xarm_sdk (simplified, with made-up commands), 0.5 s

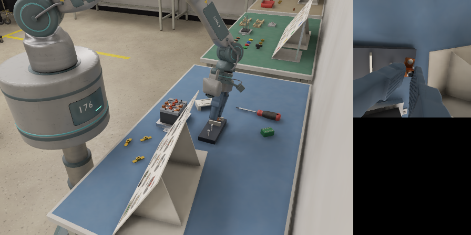R 508 304 103, 0 -41 -91, -4 -91 41, 12. Base. Camera 884 -535 732, -45 69 -57, 84 54 -2
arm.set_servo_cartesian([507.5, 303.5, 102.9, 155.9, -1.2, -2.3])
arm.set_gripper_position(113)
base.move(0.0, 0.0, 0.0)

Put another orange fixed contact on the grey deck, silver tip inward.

arm.set_servo_cartesian([358.9, 321.2, 140.4, 154.3, -0.6, 4.5])
arm.set_gripper_position(78)
base.move(0.3, -0.2, 0.0)
